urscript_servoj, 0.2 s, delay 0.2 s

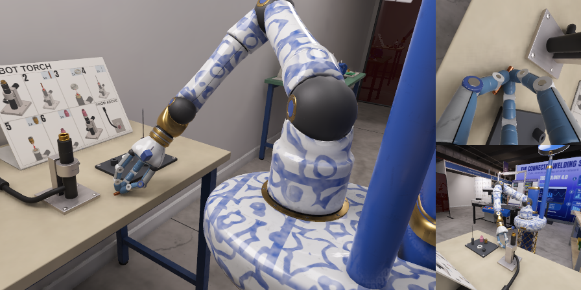R joints 58 60 45 120 13 9 -43, 507 8 18, 34 54 -77, 94 -13 32, 0, tips 0 -6 146, 6 4 147, -6 5 147. Torso joints 531. Camera -16 543 450, 40 -83 -38, -88 -46 7
servoj([1.0122, 1.0456, 0.7873, 2.0864, 0.2300, 0.1647, -0.7418])
rq_move(255)
set_thumb([0.000, -0.006, 0.146])
set_index([0.006, 0.004, 0.147])
set_middle([-0.006, 0.005, 0.147])
set_torso([0.531])

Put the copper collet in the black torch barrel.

servoj([1.0432, 1.0417, 0.7930, 2.1223, 0.2214, 0.1542, -0.7526])
set_thumb([0.000, -0.002, 0.144])
set_index([-0.001, -0.001, 0.142])
set_middle([0.001, 0.000, 0.143])
